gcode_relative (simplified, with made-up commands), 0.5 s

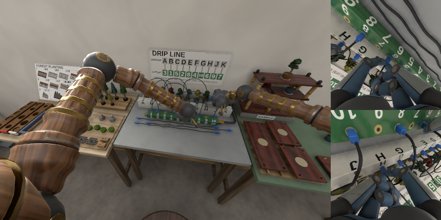R 885 -182 100, 49 50 -71, 51 50 70, 0, tips 0 33 124, 10 1 176, 0 -27 67, -12 3 178. L 786 -27 66, 70 -3 -71, -71 2 -70, 0, tips 0 -33 124, 11 -3 178, 0 27 67, -11 -3 178. Base. Camera 117 12 702, 72 12 -68, 16 -99 0

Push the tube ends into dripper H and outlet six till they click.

T1 G91 G1 X-0.1 Y-0.2 Z0.3 A-0.2 B0.1 C0.0 S0.0
T1 M100 (thumb) 0.0 0.2 1.1
T1 M100 (index) 6.5 1.4 5.6
T2 G91 G1 X-0.4 Y-0.1 Z0.4 A0.0 B0.0 C0.0 S0.2
T2 M100 (thumb) 0.0 -0.1 0.3
T2 M100 (index) 17.2 -2.4 5.8
T2 M100 (ring) -17.2 -3.2 5.8
